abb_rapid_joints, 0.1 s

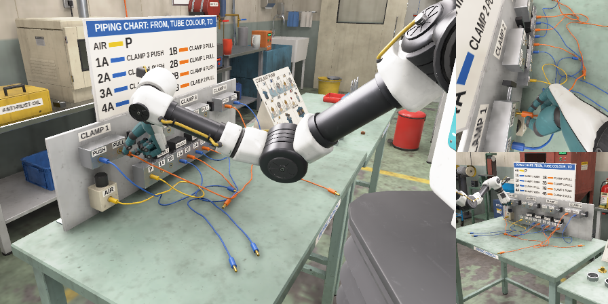R joints 36 26 77 3 -92 141, 582 -505 179, 75 0 -66, -52 -62 -59, 1, tips 15 36 124, 16 58 126, 6 45 62, -10 42 56, -22 42 51. Torso joints 389. Base. Camera 329 335 528, 0 -92 -38, -100 0 1
MoveAbsJ [35.8,25.8,76.6,3.0,-92.2,140.6], vmax, fine, tool0;
g_MoveTo 0.8;
Set_thumb [14.8,35.7,123.7];
Set_index [15.8,57.7,125.5];
Set_middle [6.5,45.4,62.4];
Set_ring [-10.5,42.3,56.0];
Set_little [-21.9,42.0,50.5];
Set_torso [389.4];
Set_base [0.0,0.0,0.0];

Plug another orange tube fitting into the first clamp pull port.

MoveAbsJ [36.3,25.7,75.8,2.8,-91.8,140.4], vmax, fine, tool0;
g_MoveTo 0.0;
Set_thumb [15.9,47.9,119.4];
Set_index [17.9,44.8,120.7];
Set_middle [6.4,45.4,62.2];
Set_ring [-10.7,42.5,55.8];
Set_little [-21.5,42.0,50.4];
